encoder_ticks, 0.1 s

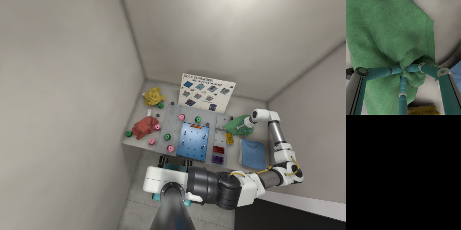R joints 37 67 -46 76 -107 79 6, 490 -496 807, 0 0 -100, -100 4 0, 6, tips 0 -7 198, 9 7 199, -9 4 199. Torso joints 417. Base. Camera 42 -1 1919, 40 7 -92, 16 -99 -1
2468,2807,1526,2915,831,2944,2111,6,0,-7,198,9,7,199,-9,4,199,417,0,0,2048

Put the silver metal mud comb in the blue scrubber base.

2488,2792,1526,2896,822,2960,2103,24,0,12,190,-18,-10,187,19,-11,186,417,0,0,2048
